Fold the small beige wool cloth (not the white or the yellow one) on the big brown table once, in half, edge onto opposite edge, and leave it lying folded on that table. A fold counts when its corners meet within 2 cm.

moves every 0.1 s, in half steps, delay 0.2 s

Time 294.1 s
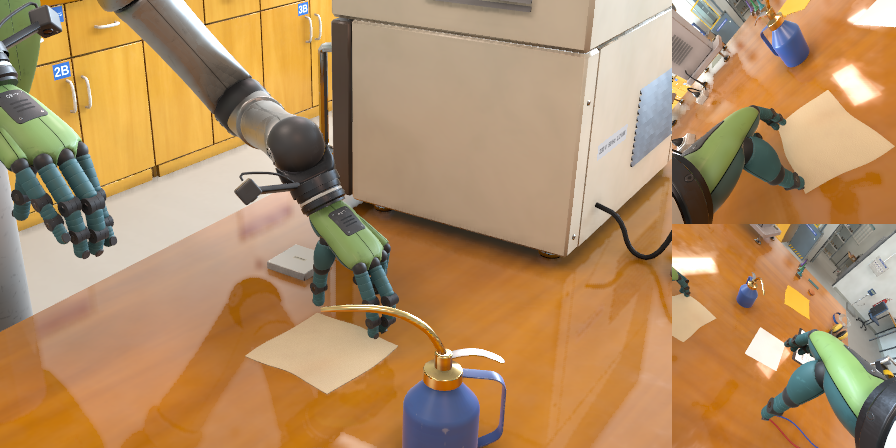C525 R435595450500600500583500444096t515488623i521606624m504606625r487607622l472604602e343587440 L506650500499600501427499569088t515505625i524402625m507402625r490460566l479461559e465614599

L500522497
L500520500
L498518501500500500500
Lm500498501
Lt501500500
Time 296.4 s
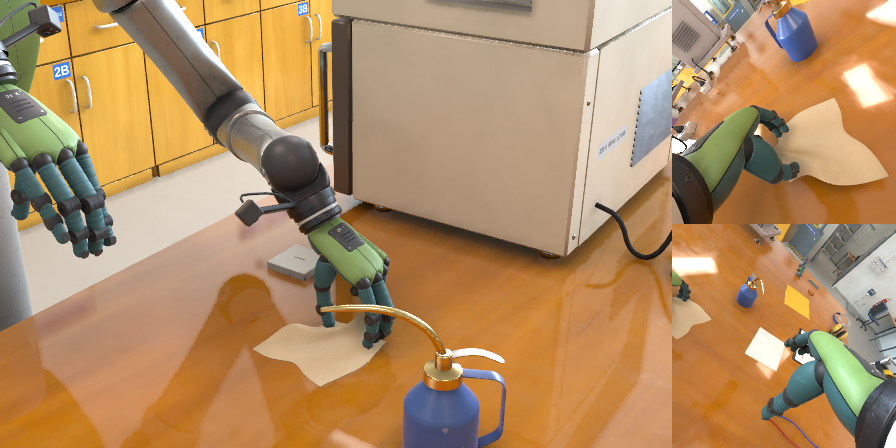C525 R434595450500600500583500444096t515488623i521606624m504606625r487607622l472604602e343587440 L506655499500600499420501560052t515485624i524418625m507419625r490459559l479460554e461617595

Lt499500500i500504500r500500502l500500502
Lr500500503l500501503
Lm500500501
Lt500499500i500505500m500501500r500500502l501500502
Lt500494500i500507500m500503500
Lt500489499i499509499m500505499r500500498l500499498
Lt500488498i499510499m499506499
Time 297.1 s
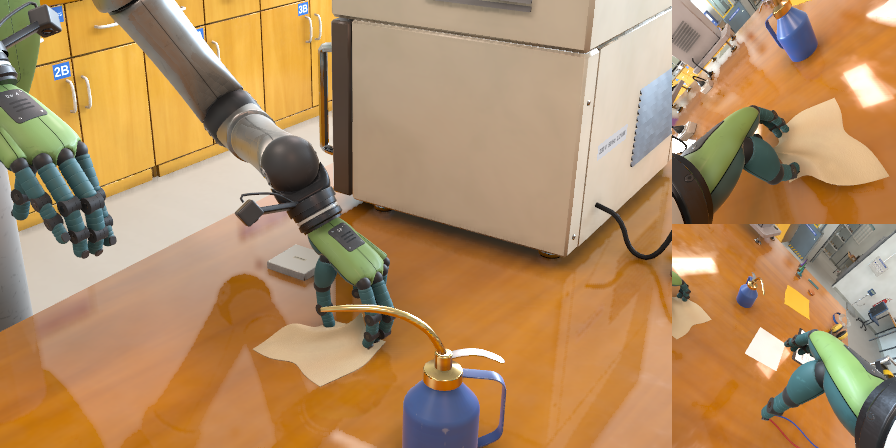C525 R434595450500600500583500444096t515488623i521606624m504606625r487607622l472604602e343587440 L506655499500600499420501560051t515485624i524419625m507419625r490459563l479460557e461617595

Lt500489498i499509499m500506499r500500497
Lt501491499i500508500m500505500r499500497l500499498
Li500509500m500505500
Lt500494500m500504500r500499497l500499498
Lt500497500i499508500m500503500l500499498
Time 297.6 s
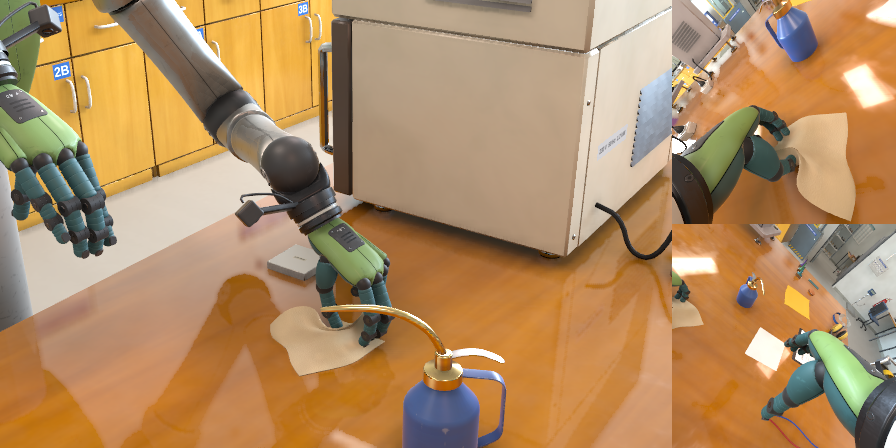C525 R434595450500600500583500444096t515488623i521606624m504606625r487607622l472604602e343587440 L506655499501600499420501560031t516473623i524426625m506428624r490459559l478459554e461617596

Lt500499500
Lt500502500r500499500l501500499
Lm500500501r500500501l501501501
Lt500503501i500505500r500500502l501502502
Lt500503501r500501503l500502503
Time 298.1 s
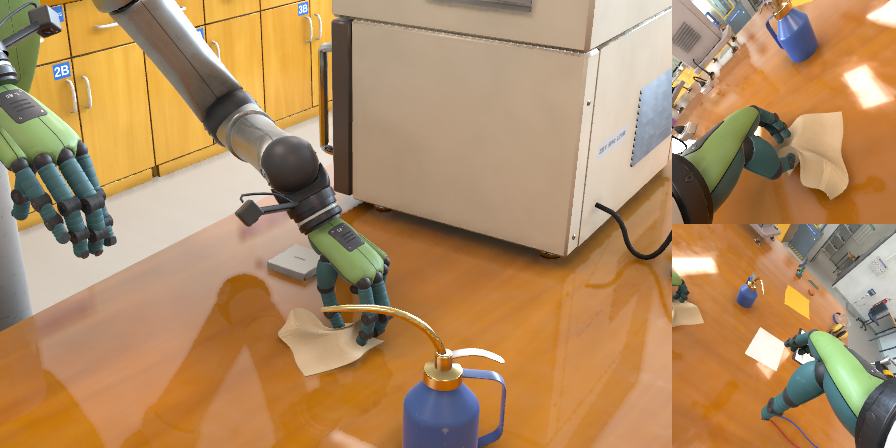C525 R434595450500600500583500444096t515488623i521606624m504606625r487607622l472604602e343587440 L506655498501600498420502560026t515471623i523429626m506431624r490458557l478458551e461618596

Lr500501503l500501503
Lr500501503l500500503
Lt500501500
Lt500504500i500501499m500497500r500500502
Lt500509501i500494500m500491501r500500502l501501502
Lt500512501i500490500m500488501r500501503l501501503
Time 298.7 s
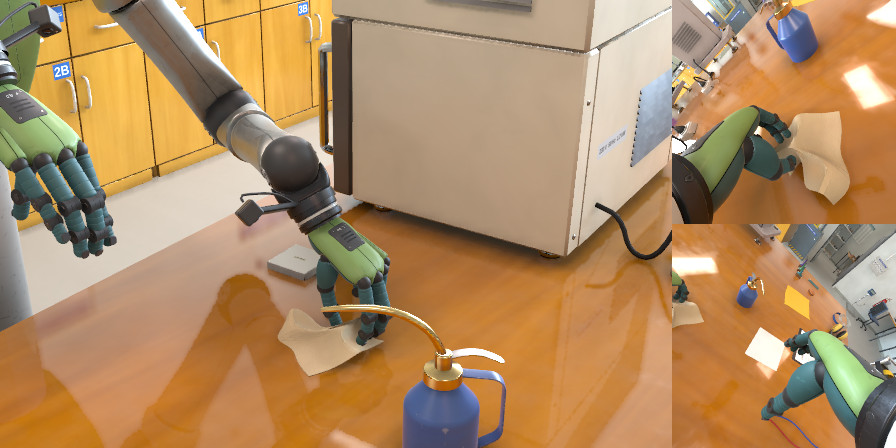C525 R434595450500600500583500444096t515488623i521606624m504606625r487607622l472604602e343587440 L506655498501600498420502560029t515474624i524430626m506431625r490459562l478460556e461617596

Lt500512500i500490500m500489500r500501503
Lt500512500i500490500m500490500
Lt501510500i500491500m500492500
Lt501508500i500492500m500494501
Li500493500m500495501
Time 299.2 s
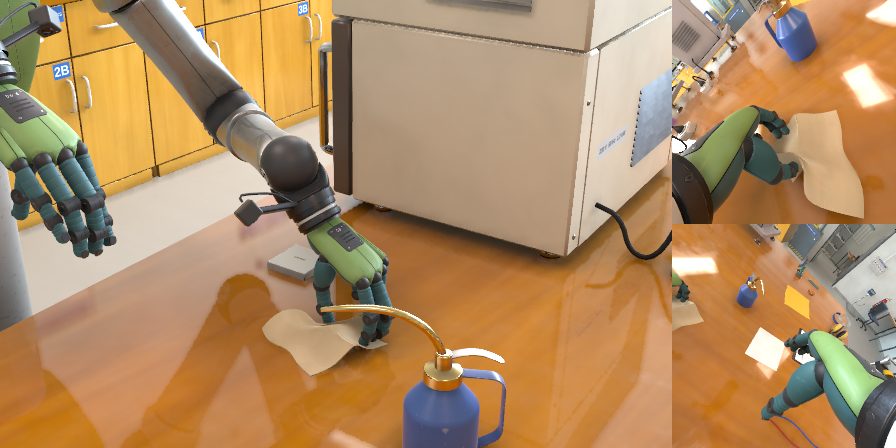C525 R434595450500600500583500444096t515488623i521606624m504606625r487607622l472604602e343587440 L506655499500600499420501561049t515485624i523422625m506421624r491460565l479461559e461617596

hold
Lt501502501i500496501
Lt500496501i500501501m500500501
Lt500490500i500505501m500503501r500499498l500500498
Lt501485499i500508500m500506500r500500497
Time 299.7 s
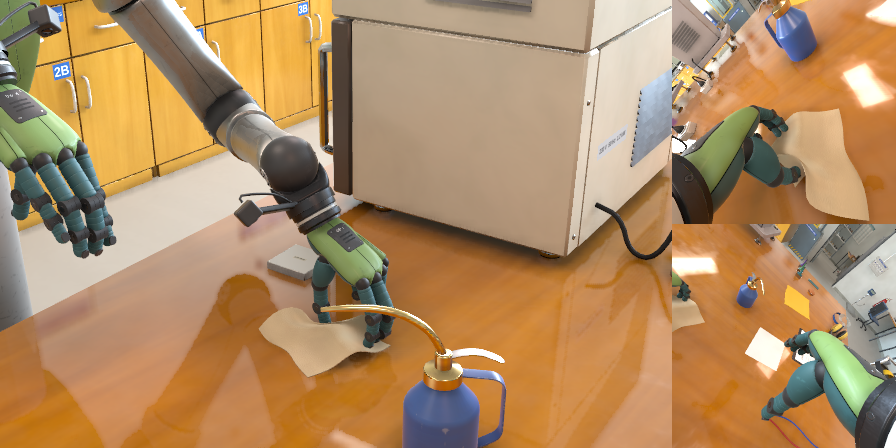C525 R434595450500600500583500444096t515488623i521606624m504606625r487607622l472604602e343587440 L506655499500600499420501561059t515491624i523416625m506418624r491460566l479461559e461617596

Lt501485498l501500497
Li500508499m500505499r500500497
Lt500497500m500504500r500500497l501500498
Lt500501501l500500498
Lt500502501r499499498l500500498
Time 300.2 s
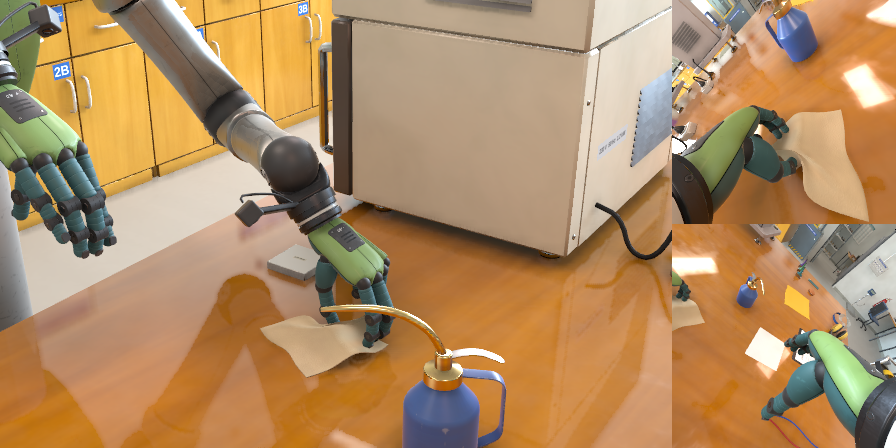C525 R434595450500600500583500444096t515488623i521606624m504606625r487607622l472604602e343587440 L506655499501600499420501560040t516476623i524420625m506423624r491460562l479461556e461617596

Lt500503501l500499499
Lt500504501i500503501m500500501r499499500l500499500
Lt499510501i500497501m500494501r500500502l500500501
Lt499519501i500489501m500487501r500500504l500500503
Lt500521500i500485500m500484500r500500504l500500503
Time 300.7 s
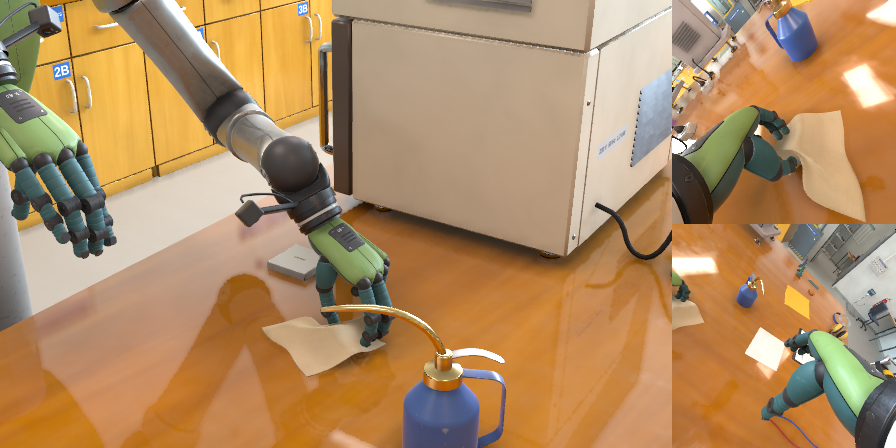C525 R434595450500600500583500444096t515488623i521606624m504606625r487607622l472604602e343587440 L506655499501600499420501560038t516476624i524423625m506425625r490459560l479460554e461617595

Lt500519500i500485500m500485500r500499503l500500503
Lt501514499i500487499m500489500r500500502
Lt501509499i500491499m500491500r500500502
Li500494499m500493501l500500501
hold
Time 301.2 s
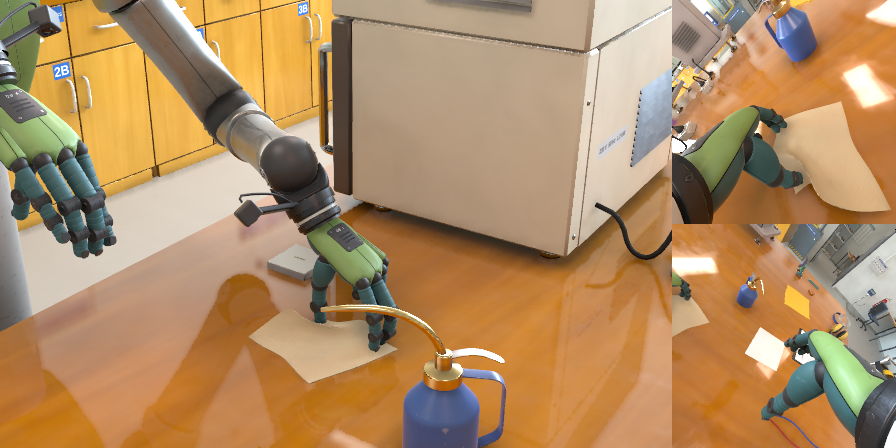C525 R434595450500600500583500444096t515488623i521606624m504606625r487607622l472604602e343587440 L506655499500600499420501561078t515500624i524406625m506408624r490459565l478460558e461618596

Lt500501500i500499500l501501501
Lt500496501i500503501m500500502
Lt500490501i500507501m500504501r500500498l501500499
Lt500485501i500509501m500506501r500500497l500500497
Lt500485501i500508501m500507501l501500497
Lt500490501r500500497l501500497
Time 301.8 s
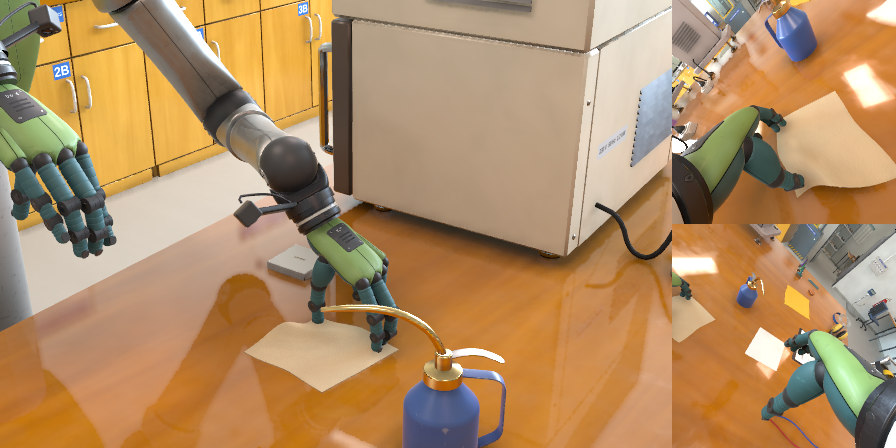C525 R434595450500600500583500444096t515488623i521606624m504606625r487607622l472604602e343587440 L506655499501600499420501561080t515502624i524405625m507408624r490459566l479461559e461618596

Lt501495500i500504500r500500497
Lt501498500l500500498
L498512504m500502500
L497496505t501500500i500501500m500500501r500500501l500500501
L497484500503502503500t500498500i500504500m500503501r500500505l500500505
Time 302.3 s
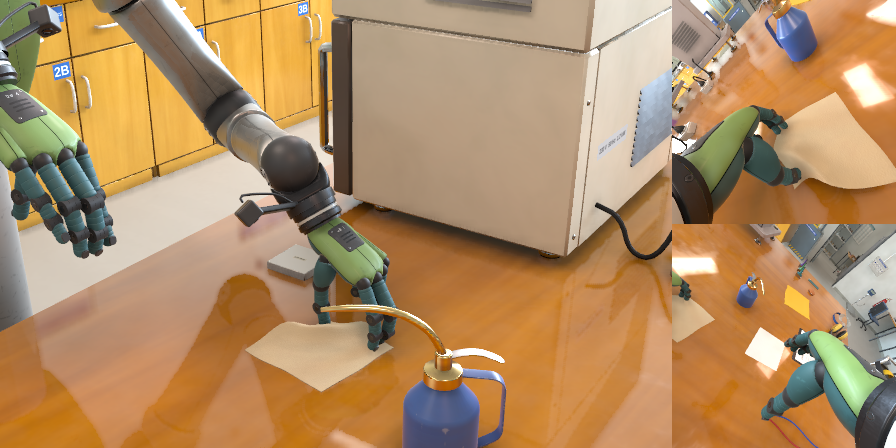C525 R434595450500600500583500444096t515488623i521606624m504606625r487607622l472604602e343587440 L506655499500600499420501560067t515493625i524410625m507412625r490460561l479461555e461617595

L496478490501508502500t500499500i500501500m500501500
L495482485500510500500t500494500i500503500m499503500r500500502l500500502
L498492491500506500500t500501500i500501500m500501500r500500501l500500501
Lt500499500i500502500m500502500
Lt500502500m500501500
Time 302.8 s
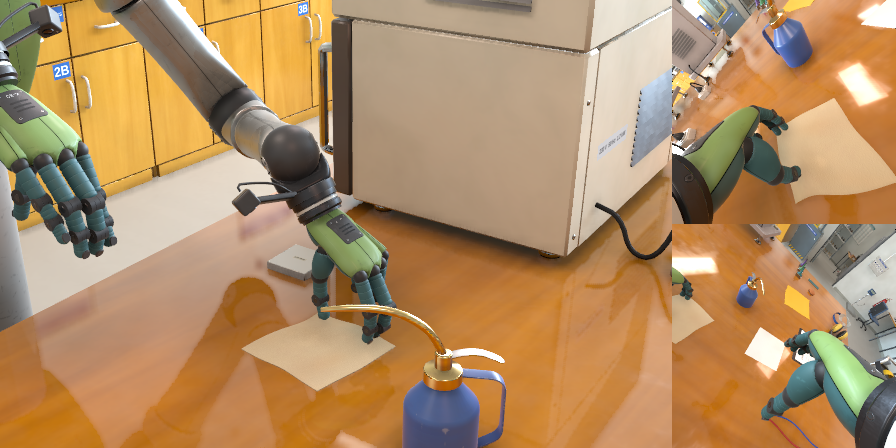C525 R435595449500600500583500444096t515488623i521606624m504606625r487607622l472604602e343587440 L505651497500600501423499564060t515489625i524414625m506415625r490460565l479461559e463616595

Lt500496500i500504500m500504500
Lt500500499i500501500m500501500
Lt500495500i500502500m500503500r500500499l500500499
Lt500498500i500503500r500500501l501500500
Lt500496500m500503500r499500500
Lt499500500i500501500m500501500r500500501
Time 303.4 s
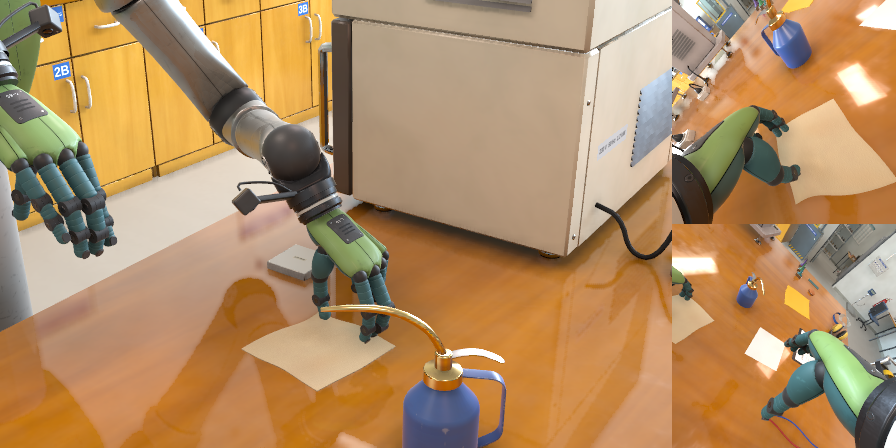C525 R435595449500600500583500444096t515488623i521606624m504606625r487607622l472604602e343587440 L505651497499600501424499565056t515488624i524417625m506418625r490460566l479461559e464616594

L500504500t500501500i500501500
L500514500t500501500m500499500
L499520498
L498520501
L498518501
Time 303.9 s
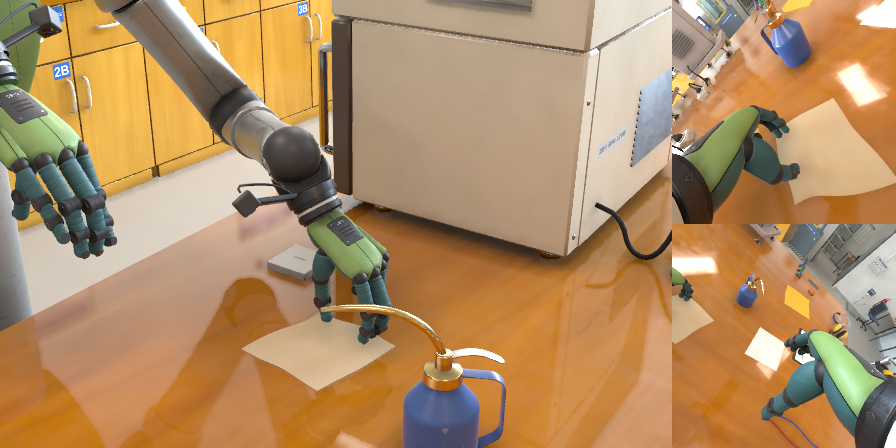C525 R435595449500600500583500444096t515488623i521606624m504606625r487607622l472604602e343587440 L505653497499600501424499565052t515487624i524420626m506420625r490460566l479461560e463617594

L500514500
L498516501i500499500
Lt500495500i500504500m500504500
Lt500489500i500509500m500509500
Lt500491500i500507500m500507500
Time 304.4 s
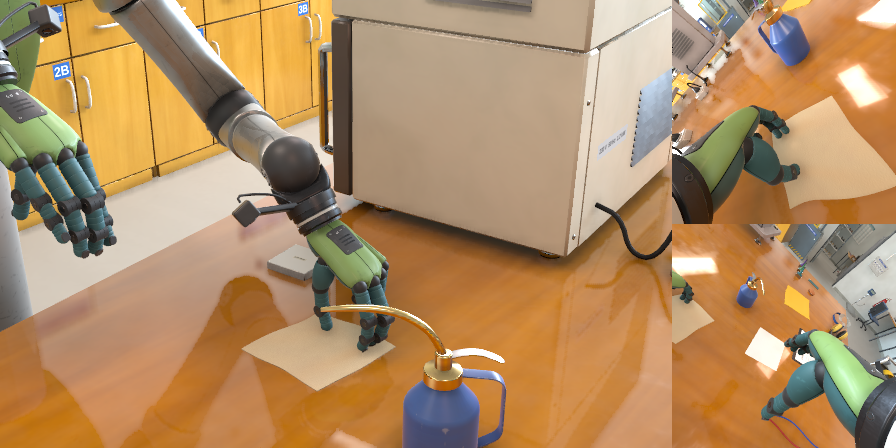C525 R434595450500600500583500444096t515488623i521606624m504606625r487607622l472604602e343587440 L505655497500600500424500565051t515487624i524421625m506421625r490460566l479461560e462617594

Lt501494500i500502500m500501500r500500499l500500499
Lt501489498i500505499m500502499r500500497l500500498
Lt502485498i499507499m500504499l500500497
Lm500505499r500500497
L498514504t501490498i499507499m500505499r500500497l501500497
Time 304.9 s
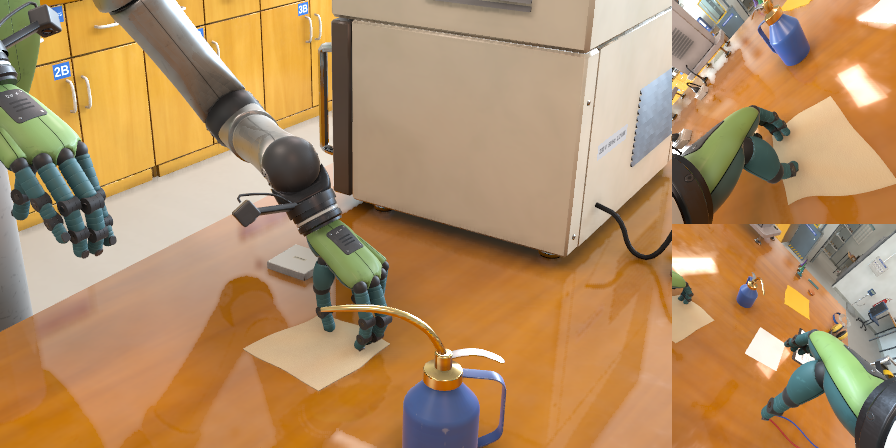C525 R434595450500600500583500444096t515488623i521606624m504606625r487607622l472604602e343587440 L505655497500600500424500565041t514482624i524426625m506427625r490460565l479461559e462617594

Lt500493498i500507499m500504499r500500497
Lm500504500r500500497l501499498
Lt500496500i500506500r500500497l500500498
Lm500502500l500500498
Lt501497500i500504500m500502500r499499498l500500498
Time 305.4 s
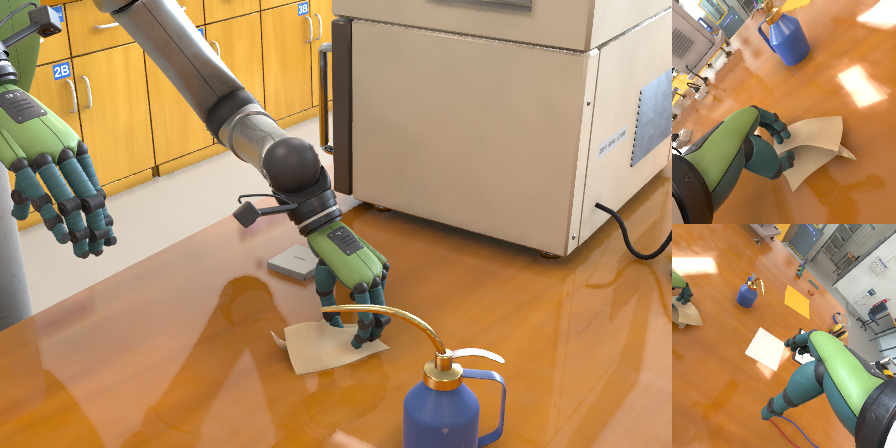C525 R434595450500600500583500444096t515488623i521606624m504606625r487607622l472604602e343587440 L506655497500600499424500565019t515467622i523433624m506434623r491460560l479461555e462617594

Lt500499500r499499498
Lt500501501i500503500m500500501l500499499
Lt500503501i500502500r500498499
Lt500504501r500499501l500499501
Li500501501r500500503l500500502
L495512504t500504501m500499501r500501503l500500503
Lr500500503l501501503
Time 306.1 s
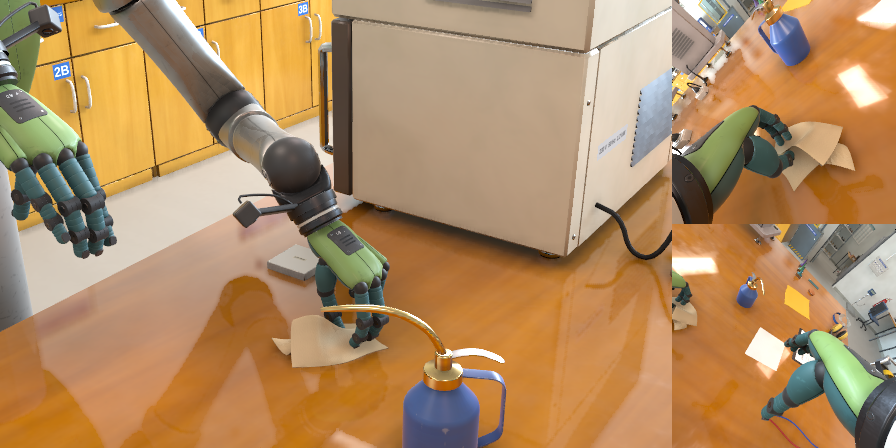C525 R434595450500600500583500444096t515488623i521606624m504606625r487607622l472604602e343587440 L506655496500600499424500564016t515467623i524435624m506437624r490458557l479459552e462617594

Lr500500503l501501503
Ll500500502
Lt500504501i500499500m500497501r500500502l500500502
Lt500507501i500495500m500494501r500500502l500500502
Lt500509501i500493500m500492500r500500502
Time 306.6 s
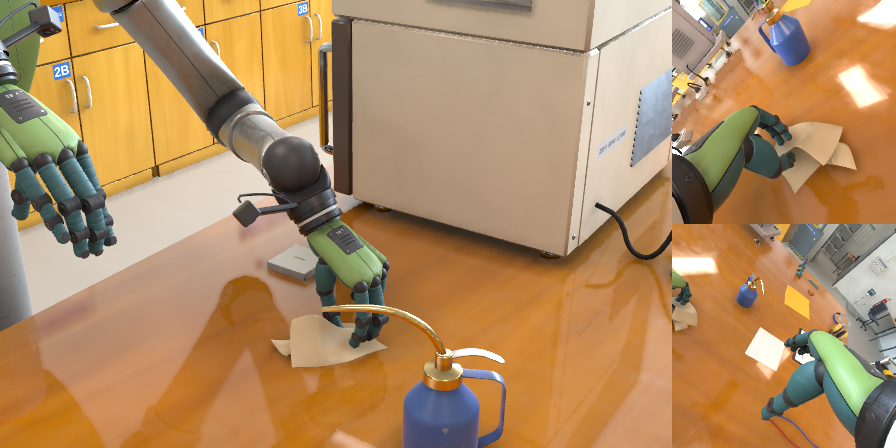C525 R434595450500600500583500444096t515488623i521606624m504606625r487607622l472604602e343587440 L506655497500600499424501564019t515469623i523435625m506436625r490459562l479460556e462617594

Li500493500m500492500r500500502l500500502
Lt500507501i501493501m500493501
L500512503t500507500i501493501m500494501r500501501
Lt500507500r500501501
Lt500506500i500494501m500496501
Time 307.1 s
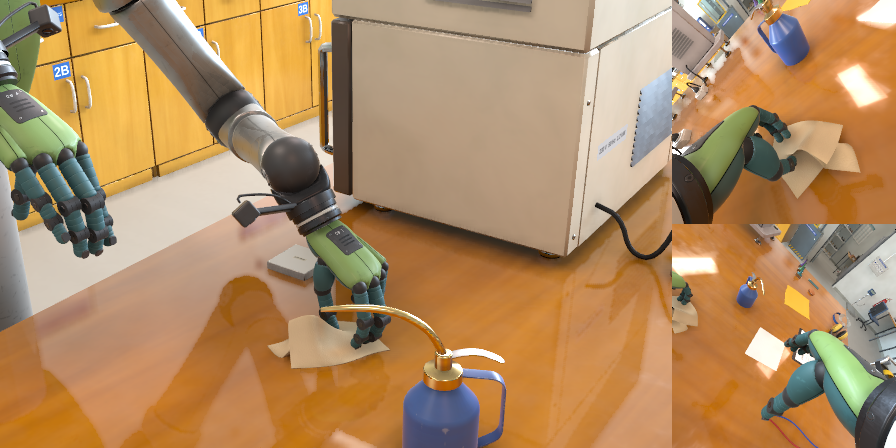C525 R434595450500600500583500444096t515488623i521606624m504606625r487607622l472604602e343587440 L505655497500600500424500565030t515475624i523431625m506429624r490459565l478460559e462617594

Lt500504501
Lt500500501i500496501
Lt501493499i500501500m500501500r500500499l501500499
Lt501488498i500504499m500504499r500500497l501500497
Lt501487497i500505499m500505499
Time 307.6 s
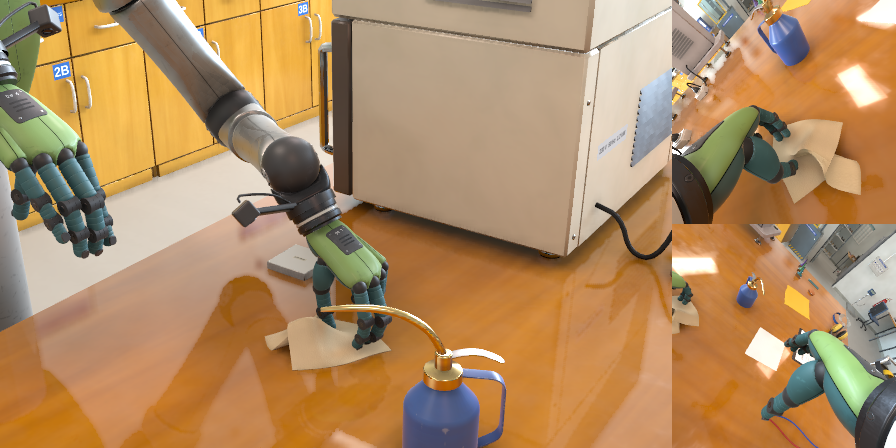C525 R434595450500600500583500444096t515488623i521606624m504606625r487607622l472604602e343587440 L505655497500600500424500565038t515481624i523429625m506427625r490460566l478460560e462617594

Lt500492499r500500497l500500497
Lt500499500i500503500m500501500r500500497
Lt500503501i500501501m500500501r500500497l500500498
Lt500504501r500500497l500499498
Lm500499501r500499499
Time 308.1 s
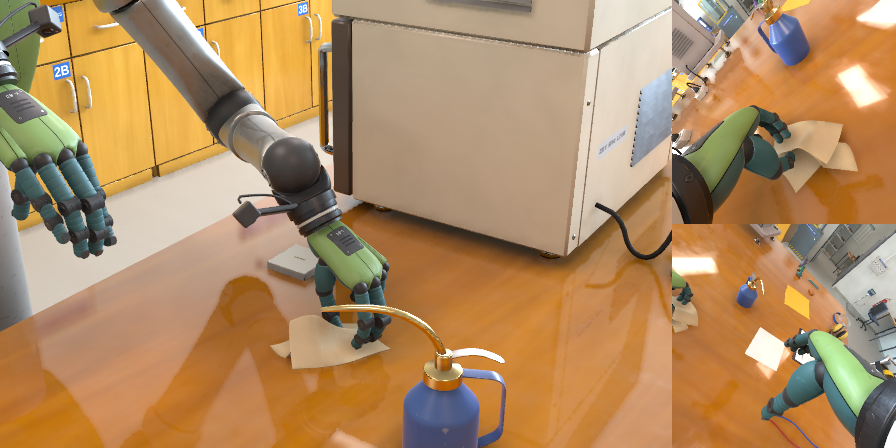C525 R434595450500600500583500444096t515488623i521606624m504606625r487607622l472604602e343587440 L505655497500600500424500565023t515469622i524431624m506432624r490460562l479460556e462617594

Lt500506501i500497501m500495501r500499501l500500501
Lt500512501i500490501m500490501r500499503l500501504
Lt500515501i500487501m500487501r500501504
Lt500514501i500486501m500488501l500500503
Lt500511500i500487500m500489500r500500502
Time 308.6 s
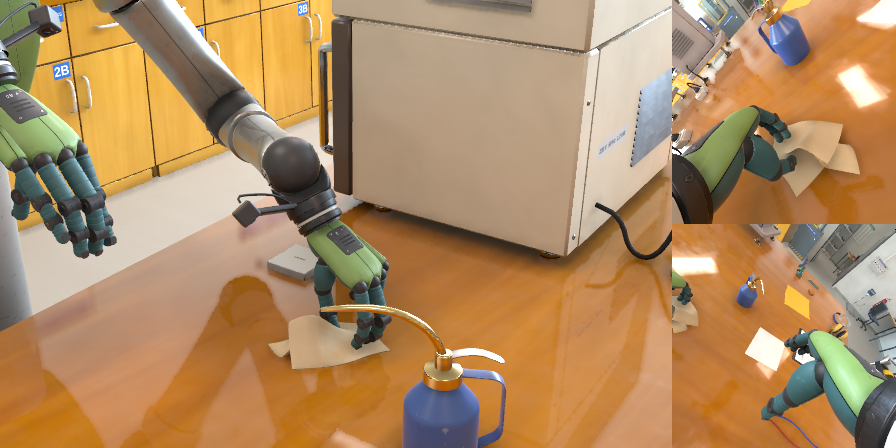C525 R434595450500600500583500444096t515488623i521606624m504606625r487607622l472604602e343587440 L505655497500600499424500565032t515476624i523430625m506429625r490459561l478460556e462617594

Lt500508500i500489500m500491501r500500502l500500501
Li501491500
Lm501495501
Ll501501501
hold
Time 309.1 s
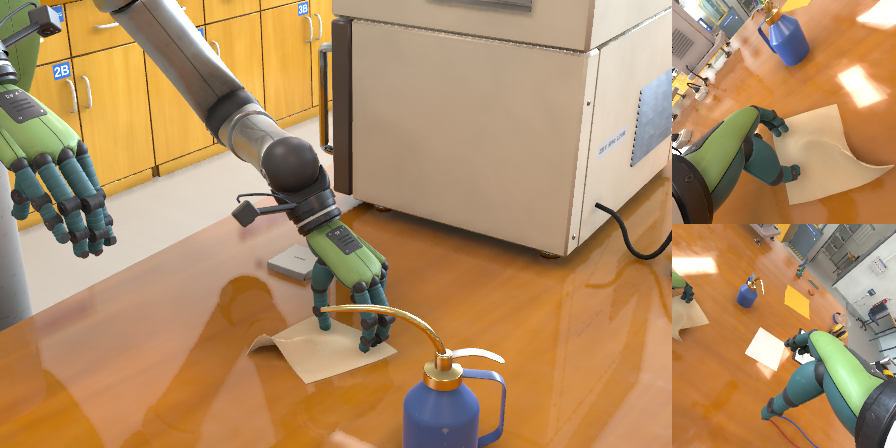C525 R434595450500600500583500444096t515488623i521606624m504606625r487607622l472604602e343587440 L505655497500600499424501565056t515489624i523417625m506418625r490460565l478460559e462617595

hold
Lt500499500i500501500m500500501
Lt500497500
Lt500492500i499504500m500503500r500499499l500499498
Lt500487499i499507500m500505500r500500497l500500497
Lt501486499i499508500m500506500l501500497
Lt501488499i499508500m500507500r500500497l501500497
Lt500494499i500507500r500500497
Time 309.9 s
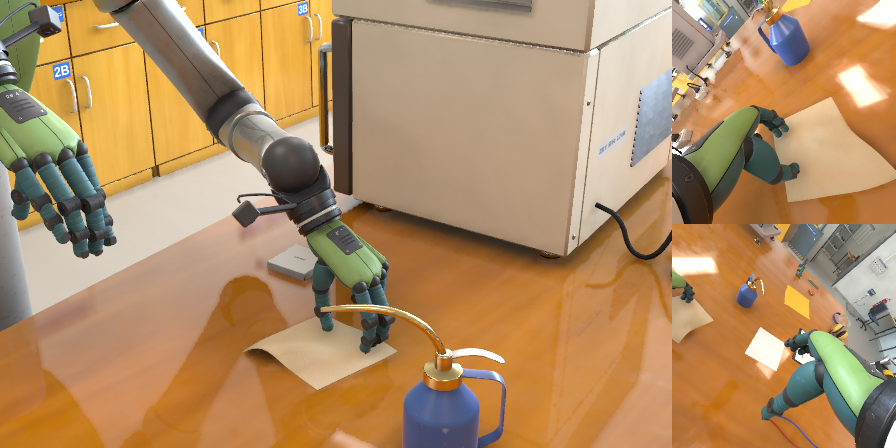C525 R434595450500600500583500444096t515488623i521606624m504606625r487607622l472604602e343587440 L505655497500600500424500565050t515484624i524418625m506420625r491460564l479461558e462617594

Lt500498500i500506500l500500498
Lr499500497l500500498
Lt500502501r499499498l500499499
Lr499498500
L497510505t499503500l500499501
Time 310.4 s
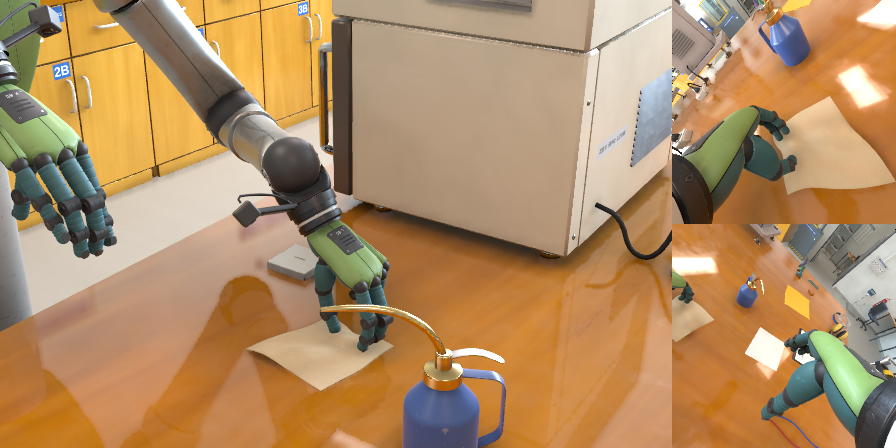C525 R434595450500600500583500444096t515488623i521606624m504606625r487607622l472604602e343587440 L506655496500600499424501564035t516474624i524423625m506426625r490460560l479461554e462617594

L497502505t499504500i500503500r500500502l500500502
L497492503t499506500i500501500m500498500r500501504l500501504
L498482501t500512501i500494500m500491501r500501505
L499476498t500516500i500487500m500485500r500500504l501501503
L492478494t500513500m500488500r500500502l500500502
L485484486
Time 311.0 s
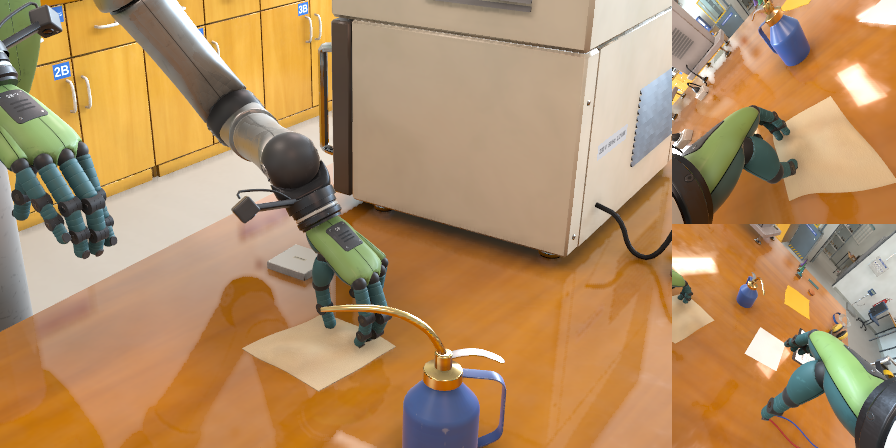C525 R435595449500600500583500444096t515488623i521606624m504606625r487607622l472604602e343587440 L505653497500600500424499565044t515482624i524423625m506423625r490460564l478461558e463617594

L480492480l500500501
L480498480
L480502483
L481504484
hold
